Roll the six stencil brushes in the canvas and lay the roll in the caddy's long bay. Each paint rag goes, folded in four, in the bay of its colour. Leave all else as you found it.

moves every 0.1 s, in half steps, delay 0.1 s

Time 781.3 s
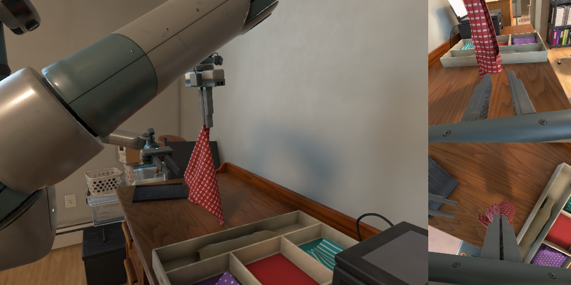C510 R494522449509599510573500432002e509457359 L463568468559528424421500439030e340534514

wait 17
L505498491
L509498484
L514498478502500501500
L519500474
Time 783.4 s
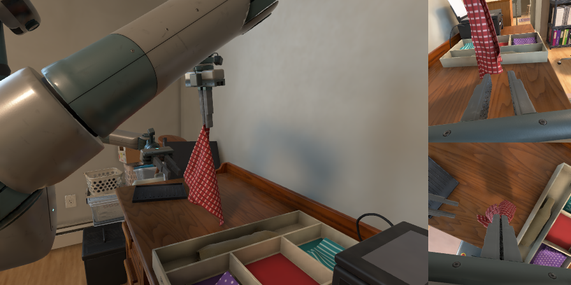C510 R494522449509599510573500432002e509457359 L464569467559528424421500439030e341534514

L523498467
L526498464502500501500e532502508
L527498463e532504508
L527500463
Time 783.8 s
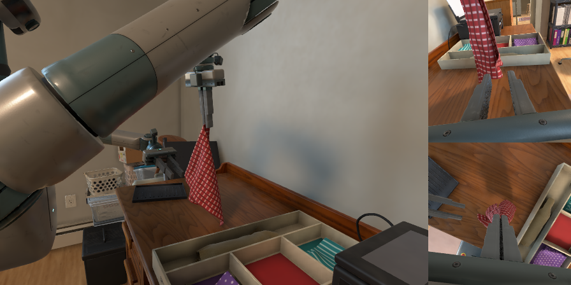C510 R494522449509599510573500432002e509457359 L468569462559529424421500439030e344535515

L526502462
L526502462
L525502463
L523504467
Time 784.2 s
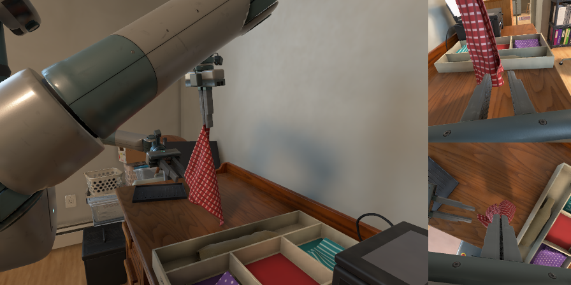C510 R494522449509599510573500432002e509457359 L474569455558529424421500439030e351538516

L517504473
L513502480
L507500488
hold
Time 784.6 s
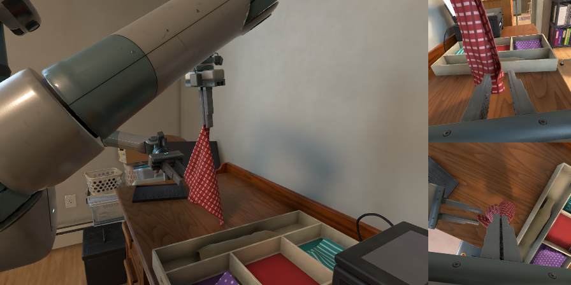C510 R494522449509599510573500432002e509457359 L477570451558529424421500439030e354539517

hold
L499498497
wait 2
L499498497503500499470
hold
L499498497500500500500
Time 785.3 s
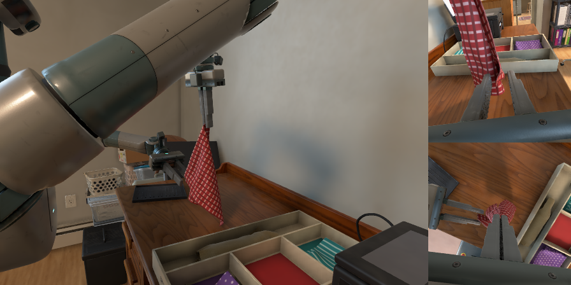C510 R494522449509599510573500432002e509457359 L477570450559530425421500439007e355539517

hold
hold
hold
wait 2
R498498495500504500500 L497494501504500502500
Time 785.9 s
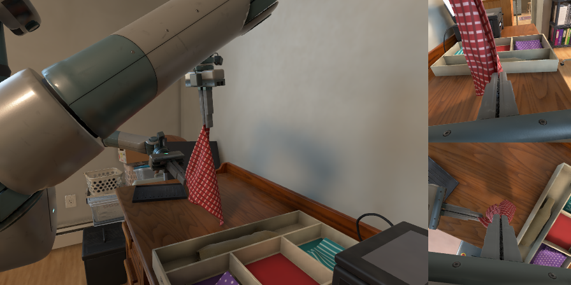C510 R494522449509599510573500432002e509457359 L477570450559529424421500439002e355539517

R500498491500510500500 L493490505507502504500
R499498486500520500500 L488482509511502506500
R498498483498526499500e489486499 L485478510511504508500
R496498477497532501500e488482498 L483474514515504510500
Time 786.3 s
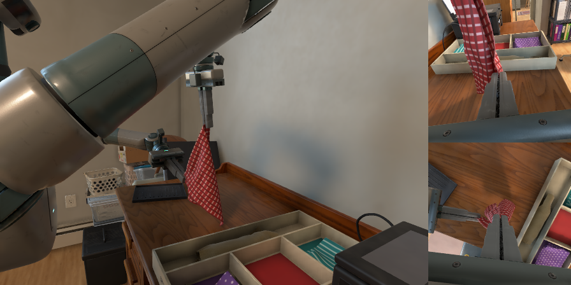C510 R495522448510599509567500426002e509457359 L476568452557534425421501439002e354537517

R496498475497534501500e489484496 L481472517516504513500
R497500476497536501500e489486496 L481472517518504512500
R496498477499538502500 L484472516518504512500
R495498477499538502500 L482472515520504513500
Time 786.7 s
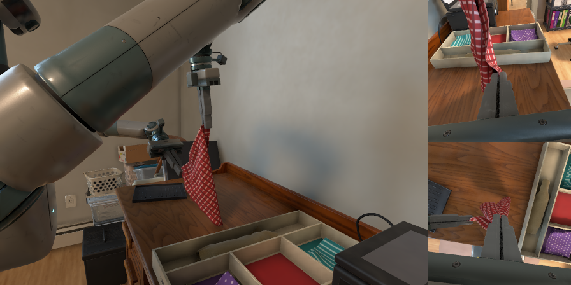C510 R494522444511599505547499412002e506452357 L472563456552547429419500442002e353529518

R496500475499538502500 L481472517521504516500
R494502474499538502500 L480472516523504517500
R497502473498538504500 L480470516524504515500
R495504472498538504500 L479472514524506515500e518464505
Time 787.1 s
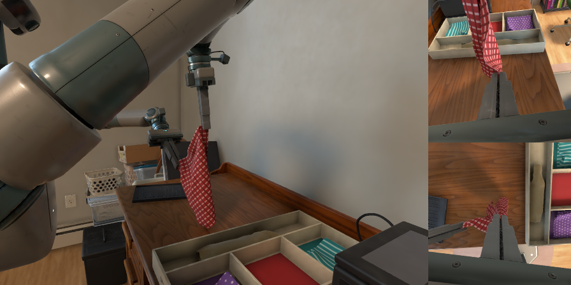C510 R493523440511599501524499403002e505450355 L469558459545561435418500443002e355523519

R495506472500536504500 L478472511524506515500
R493508471500536504500 L479474509524504515500
R494510469500538504500e494490485 L479474509524504515500
R493510471500538504500 L482474508523504517500
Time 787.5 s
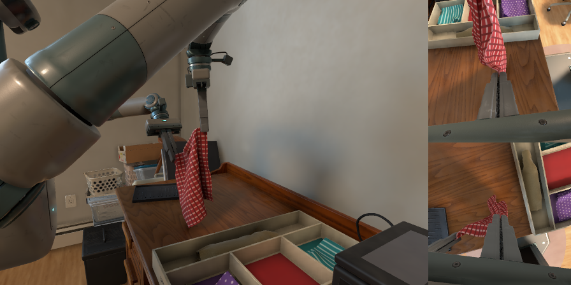C510 R492524435508600499504499400002e505448353 L465554461538573443416501445002e357518519

R490510472500538504500 L483474507522504519500
R490510472498538504500 L484476505522502519500
R490512472498538504500 L484476505522500519500
R490514472498538504500 L483478502520500518500
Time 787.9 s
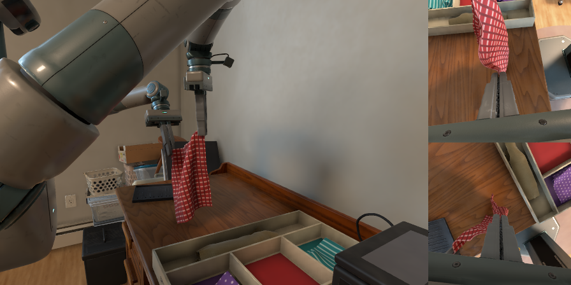C510 R491527431506600497479498402002e504446350 L462549463528584453415498447002e363513519

R489514474500536504500 L485478503519502520500e542460498
R489514474500536504500 L486480501521502520500
R489514474499536506500e495490488 L487478499522502519500
R488514473497538505500e494490490 L485478499522502519500
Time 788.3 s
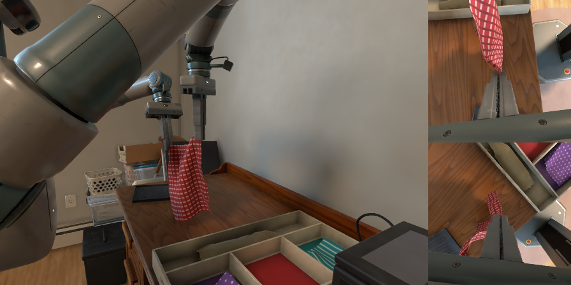C510 R489530426502600495457497410002e504444348 L460546464517592464416495447002e371506519

R487514474497538505500 L483478498522502519500
R487516474497538505500 L483480498521502520500
R487516477497536505500 L485480494521502520500
R486518476496536507500 L485480494519504520500
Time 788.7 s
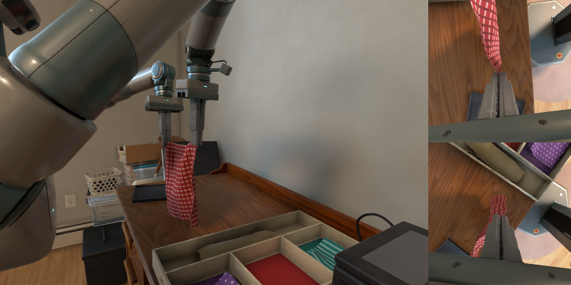C510 R487533422497600493435493425002e503442345 L456542464504597478416491447002e381498517

R486516476496536507500 L485480494519504520500
R484516475496534507500 L487482495517504519500
R485514478497530505500e498494492 L489484494516502516500
R487512482497524505500e496496495 L491488495514502512500
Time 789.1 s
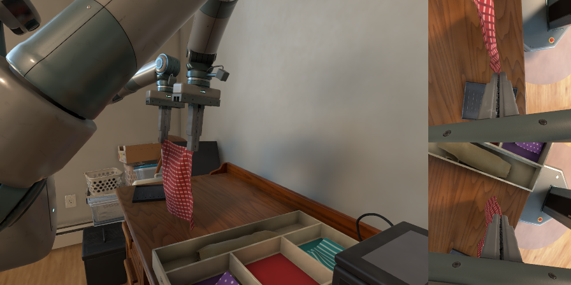C510 R484536418491599492420488441002e503442343 L454539464492599489416487447002e389492515

R492508486498516504500 L492492493509502509500
R495504493499508502500
L497496496
R497500496500502500500
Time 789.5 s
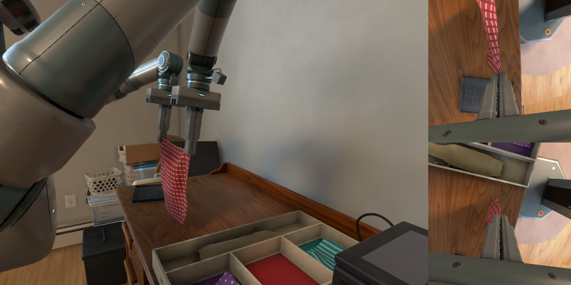C510 R483537416489599492417486447002e502441342 L453538463488599493416486447002e392490514

hold
hold
hold
hold
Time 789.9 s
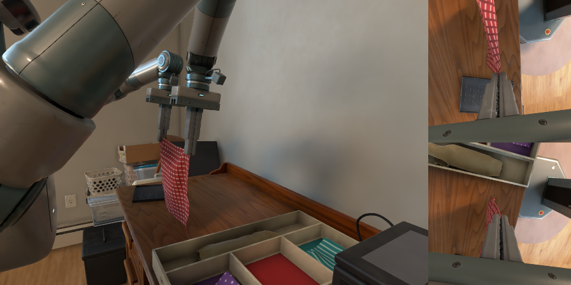C510 R483538416489599492416486447002e502441342 L453538463488599493416486447002e392490514

hold
hold
hold
hold
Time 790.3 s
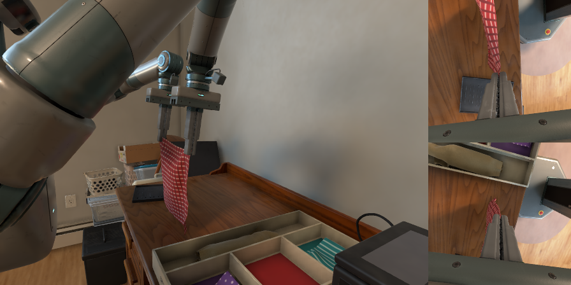C510 R483538416489599492416486447002e502441342 L453538463488599493416486447002e392490514

hold
hold
R500498496 L500500496
hold
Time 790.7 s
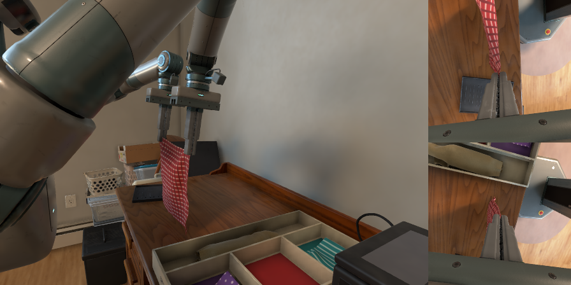C510 R483538416489599492416486447002e502441342 L453538463488599493416486447002e392490514

hold
hold
R499500497
hold
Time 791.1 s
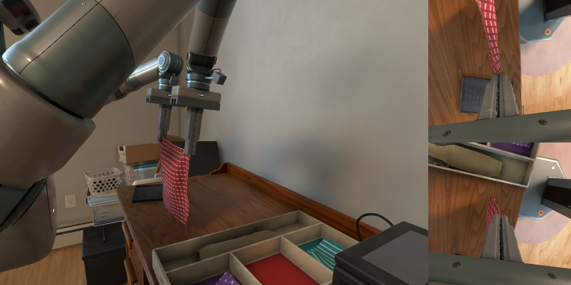C510 R483537416489599492416486447002e502441342 L453538463488599493416486447002e392490514

hold
hold
hold
hold
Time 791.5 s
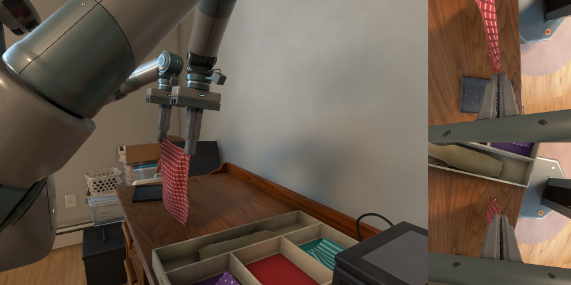C510 R483538416489599492416486447002e502441342 L453538463488599493416486447002e392490514

hold
hold
R500510496 L498508499
R503522495 L498520504
R507534495 L499534506
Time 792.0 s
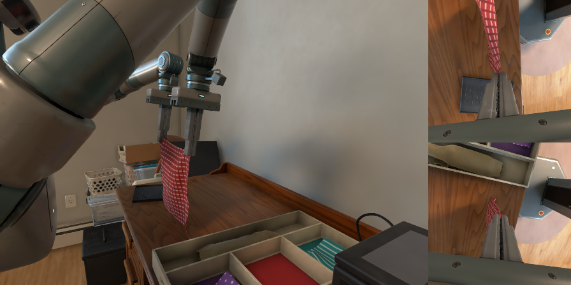C510 R483539416489599492416486447002e503442342 L453539464488599493416486447002e392491514

R513538501 L506542510
R526538512499500502500 L520542518499498502500
R537534520497500505500 L535538524498500504500e523516499
R546534528 L545536527497500505500e531514497
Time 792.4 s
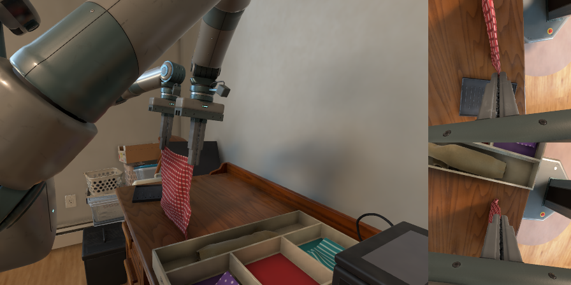C510 R486546417488599491416485447002e505444344 L455546466487599492416485447002e392494515

R548538529498500504500 L547536526e534516496
R545542527498500504500 L545538522498500504500e536524497
R539544524498500504500 L542540523
R538542523 L542542523499500502500
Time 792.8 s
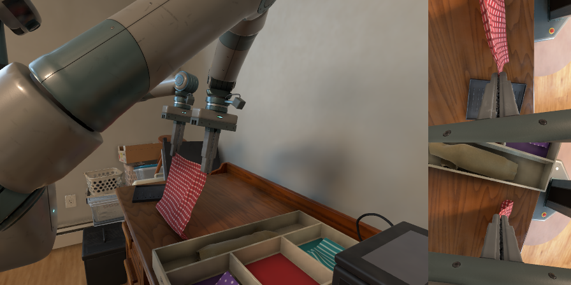C510 R496554423484598489417481447002e512455352 L465554472484598490417481448002e399499514

R539542524499500502500 L542542523499500502500
R539542524e516542529 L542542523
R542542523503500499500e514540528 L542542523503500499500
R544542524 L542542523504500497500
